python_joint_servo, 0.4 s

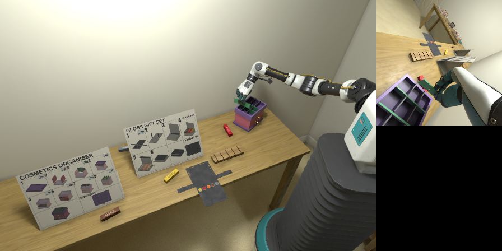R joints 24 55 68 86 -82 -80, 461 -533 990, 18 -4 -98, 51 86 5, 0, tips 15 39 124, 23 52 125, 6 52 125, -10 43 56, -22 42 50. Torso joints 451. Base. Camera 640 740 1981, 10 -71 -69, -99 -12 -2
arm.servo_j([0.422, 0.959, 1.186, 1.508, -1.436, -1.393])
arm.gripper.move(0.000)
arm.move_thumb(0.015, 0.039, 0.124)
arm.move_index(0.023, 0.052, 0.125)
arm.move_middle(0.006, 0.052, 0.125)
arm.move_ring(-0.010, 0.043, 0.056)
arm.move_little(-0.022, 0.042, 0.050)
torso.move(0.451)
base.move(0.000, 0.000, 0.000)

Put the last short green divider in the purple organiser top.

arm.servo_j([0.414, 0.967, 1.186, 1.520, -1.432, -1.396])
arm.move_thumb(0.016, 0.054, 0.118)
arm.move_index(0.022, 0.044, 0.122)
arm.move_middle(0.005, 0.043, 0.121)
arm.move_ring(-0.010, 0.043, 0.055)
base.move(-0.007, -0.005, -0.036)
